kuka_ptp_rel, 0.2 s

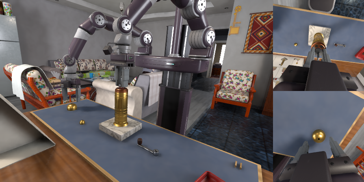R joints 24 69 6 77 1 28 -54, 490 -366 76, 0 0 -100, 49 -87 0, 72. L joints -25 36 23 81 0 41 -158, 467 13 226, -1 0 -100, 5 100 0, 26. Torso joints 806. Base. Camera 894 413 344, -78 -58 -25, -61 79 5

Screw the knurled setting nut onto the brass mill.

R: PTP_REL {A1 0.03, A2 0.01, A3 0.00, A4 -0.01, A5 0.03, A6 0.01, A7 -0.05}
L: PTP_REL {A1 -0.10, A2 -0.28, A3 0.21, A4 0.27, A5 0.08, A6 -0.50, A7 -2.69}
L: GRIP(18.8)
